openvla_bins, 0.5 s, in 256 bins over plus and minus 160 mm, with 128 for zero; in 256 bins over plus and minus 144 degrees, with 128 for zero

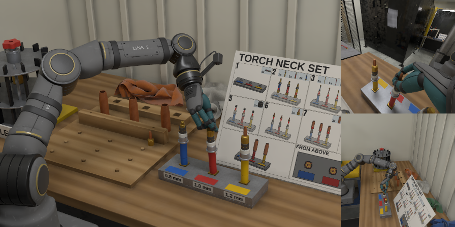R 103 34 1354, 56 81 19, -34 44 -83, 0, tips 16 45 101, 20 49 103, 7 30 84. Base. Camera 792, -5 -89 -45

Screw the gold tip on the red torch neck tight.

128 128 128 128 128 128 0 128 128 128 128 128 129 129 120 125 128 128 128
